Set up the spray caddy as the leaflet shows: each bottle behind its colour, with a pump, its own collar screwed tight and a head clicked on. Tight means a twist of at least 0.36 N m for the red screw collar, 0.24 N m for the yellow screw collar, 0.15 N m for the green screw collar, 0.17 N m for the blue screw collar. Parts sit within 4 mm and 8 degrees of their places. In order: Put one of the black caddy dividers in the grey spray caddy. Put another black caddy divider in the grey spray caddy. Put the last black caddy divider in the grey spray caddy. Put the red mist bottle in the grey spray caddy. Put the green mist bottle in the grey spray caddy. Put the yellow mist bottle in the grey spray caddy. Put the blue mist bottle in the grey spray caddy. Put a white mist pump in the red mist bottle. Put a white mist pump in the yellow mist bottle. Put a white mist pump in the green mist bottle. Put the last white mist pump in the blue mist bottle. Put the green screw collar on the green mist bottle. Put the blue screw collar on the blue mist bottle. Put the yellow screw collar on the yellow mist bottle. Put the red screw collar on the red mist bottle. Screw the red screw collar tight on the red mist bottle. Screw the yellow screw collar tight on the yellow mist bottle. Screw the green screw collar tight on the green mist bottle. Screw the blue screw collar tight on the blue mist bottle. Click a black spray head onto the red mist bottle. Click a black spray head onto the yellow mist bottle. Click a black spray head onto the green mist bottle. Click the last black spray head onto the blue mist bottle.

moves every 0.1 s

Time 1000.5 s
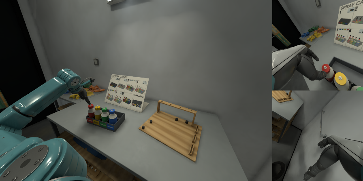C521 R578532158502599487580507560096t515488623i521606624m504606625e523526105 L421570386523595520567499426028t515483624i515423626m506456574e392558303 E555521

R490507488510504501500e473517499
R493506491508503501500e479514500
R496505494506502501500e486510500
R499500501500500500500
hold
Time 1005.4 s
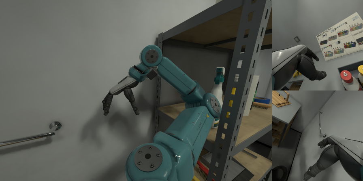C512 R486538332502600504400502506096t515488623i521606624m504606625e564534336 L465566041460591489563536569028t515483624i515423626m506456574e540570107 E414512

L502495489491517500500
L502495489492516501500
L502495489492516501500
L502495488491516501500
L502495489491516501500
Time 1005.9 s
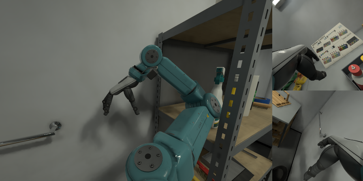C512 R486538332502600504400502506096t515488623i521606624m504606625e564534335 L466562034453588488580547536028t515483624i515423626m506456574e533569102 E414512

L502496491493513500500
L501497493495510500500
hold
hold
L500500500500500500500
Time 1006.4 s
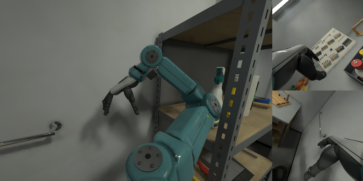C512 R486538332502600504400502506096t515488623i521606624m504606625e564534336 L467561031451586489584550520028t515483624i515423626m506456574e527565099 E414512

hold
hold
L498500500 B500500502
L494501501500501500500 B500500504
L489501503500502500500 B500500507
L485500505500502500500 B500500510
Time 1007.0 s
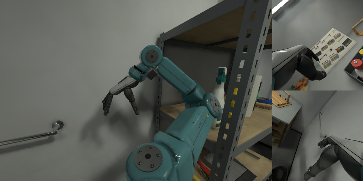C512 R486538332502600504400502506096t515488623i521606624m504606625e565534335 L463561032451586490584550518028t515483624i515423626m506456574e526565098 E414512

L483500506500502500500 B500500513
L480500508500503500500 B500500515
L476500509500504500500 B500500517
L473500510500504500500 B500500518
L472500511500504500500 B500500520
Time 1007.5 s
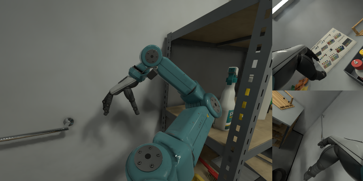C512 R486538332502600504400502506096t515488623i521606624m504606625e565534335 L451561037451587493586550513028t515483624i515423626m506456574e522565097 E414512

L472500512500505500500 B500500521
L470499513500505500500 B500500522
L470500514500504500500 B500500522
L471500515500504500500 B500500522
L472500515500505500500 B500500521
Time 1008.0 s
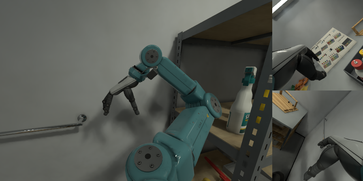C512 R486538332502600504400502506096t515488623i521606624m504606625e564534336 L436561044451587496587550507028t515483624i515423626m506456574e518564095 E414512

L473500514500505501500e488499497 B500500520
L475500514500504501500e488501497 B500500519
L478500513500503500500 B500500518
L480500512500503500500 B500500516
L483500510500503500500 B500500513
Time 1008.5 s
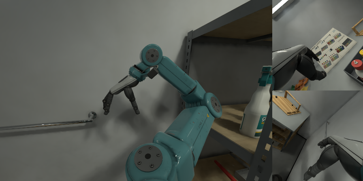C512 R486537332502600504400502506096t515488623i521606624m504606625e565534335 L423560052450587500587550500028t515483624i515423626m506456574e512563094 E414512

L487500508500503500500 B500500510
L490500506 B500500508
L494500504 B500500506
hold
L501500500
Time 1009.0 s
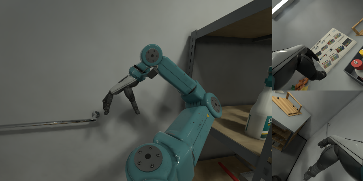C512 R486537332502600504400502506096t515488623i521606624m504606625e564534336 L419560055450587501587550498028t515483624i515423626m506456574e511562094 E414512

L502500500 B500501500
L501500501 B501501502
L499500503500501500500 B501502503
L497500505 B501503503
L497500506 B501503503
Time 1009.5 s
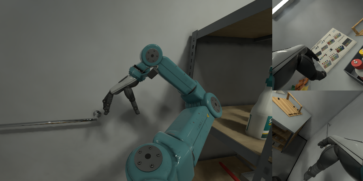C512 R486537332502600504400502506096t515488623i521606624m504606625e564534335 L419560056450587502586550497028t515483624i515423626m506456574e511562094 E414512

L497501507500501500500 B501504504
L496500508 B502504505
L496500509500501500500 B502505506
L495500510500501500500 B502506507
L495500512500502500500 B503506507
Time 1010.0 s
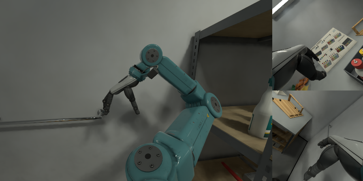C512 R486537332502600504400502506096t515488623i521606624m504606625e564534335 L416560061450587502587550496028t515483624i515423626m506456574e512563094 E414512

L494500513 B503506508
L493500514500502500500 B503507509
L494500515 B503508509
L494500516501502500500 B503509509
L493500517500503500500 B503509510
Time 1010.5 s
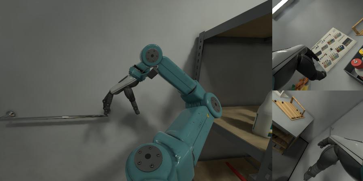C512 R486537332502600504400502506096t515488623i521606624m504606625e564534336 L413560069450587504586550493028t515483624i515423626m506456574e513563094 E414512

L492500518500503500500 B504509511
L492500520500502500500 B504510512
L492500520500502500500 B504510512
L492500520500503500500e497502500 B504511512
L492500522500503500500 B504511513
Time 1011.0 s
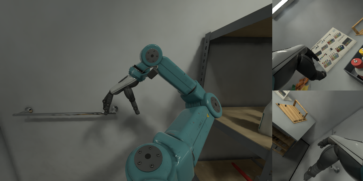C512 R486537332502600504400502506096t515488623i521606624m504606625e565534336 L408560080451587506586550488028t515483624i515423626m506456574e512563095 E414512

L492500523501503500500 B505512514
L492500524501503500500 B505512514
L491500525500503500500 B505512514
L492500526500503500500 B505513515
L493500527500503500500 B505513515
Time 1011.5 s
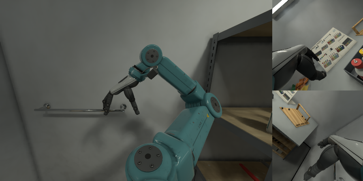C512 R486537332502600504400502506096t515488623i521606624m504606625e564534335 L404560093451587509585550484028t515483624i515423626m506456574e511562094 E414512

L492501526500503500500 B505513515
L492500528500504501500 B505514516
L493500529500504501500 B506515517
L493500529500503500500e494498499 B506515517
L492500530501503500500e491498499 B506514517
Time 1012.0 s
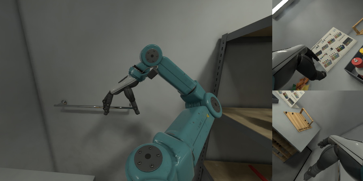C512 R486537332502600504400502506096t515488623i521606624m504606625e565534336 L400561110451587512584550479028t515483624i515423626m506456574e509560094 E414512

L493499531501504500500e490498499 B506514517
L494499531500504500500 B506515517
L494500530500504500500 B505516518
L494501531500504500500 B506516518
L495500532500504500500 B506515518
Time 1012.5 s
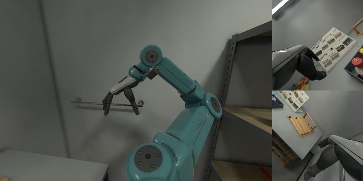C512 R486537332502600504400502506096t515488623i521606624m504606625e565534336 L397561127452587516582550473028t515483624i515423626m506456574e503558094 E414512

L495500533500504500500 B506515518
L496500533500504500500 B506516518
L496500532500504500500 B506516518
L496500533500504500500 B506516519
L497500534500504500500 B506516519
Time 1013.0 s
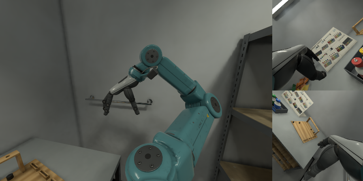C512 R486537332502600504400502506096t515488623i521606624m504606625e564534336 L395561143454587519580550467028t515483624i515423626m506456574e496554092 E414512

L498500533500503500500 B506516518
L498500533501503500500 B506516518
L498500533501504500500 B506516518
L499500533500504500500 B506516518
L500500533500504500500 B507515518
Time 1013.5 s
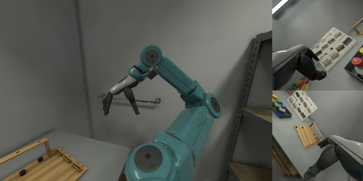C512 R486537332502600504400502506096t515488623i521606624m504606625e565534336 L394561163455587522578550462028t515483624i515423626m506456574e485549095 E414512

L500499532500504500500 B506515518
L500500532500504500500 B506515518
L501500531500503500500e478491506 B506516518
L501500531500503500500e478488507 B506515518
L501500531500504501500e478489509 B506515517
